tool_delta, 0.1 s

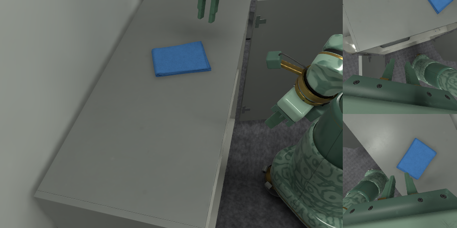R 69 570 851, -11 98 -14, -80 0 60, 26. L 188 556 455, -27 93 27, 71 0 71, 28. Camera 1613, -4 76 65, 100 6 0

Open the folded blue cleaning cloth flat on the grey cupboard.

R496499519 L492500518
